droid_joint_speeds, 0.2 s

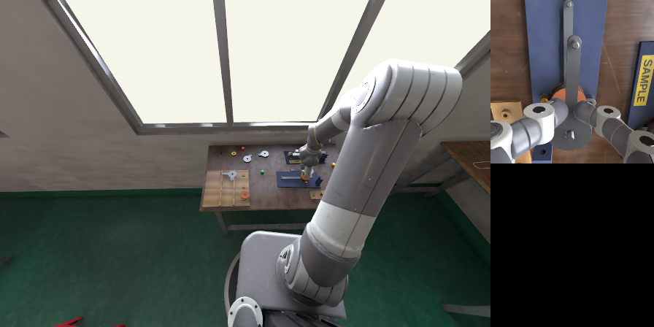R joints 15 28 5 118 -19 35 -14, 540 -99 868, 7 -6 -100, 100 6 7, 5, tips 0 -17 175, 30 96 176, 0 12 177, -30 95 176. Torso joints 736. Base. Camera 13 164 1596, 59 6 -81, 10 -100 0

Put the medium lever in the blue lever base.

[-0.01, 0.03, -0.01, 0.00, 0.00, -0.03, 0.02, 1.00, 0.000, 0.000, 0.000, 0.000, 0.000, 0.000, 0.000, 0.000, 0.000, 0.000, 0.000, 0.000, 0.000, 0.000, 0.000, 0.00]
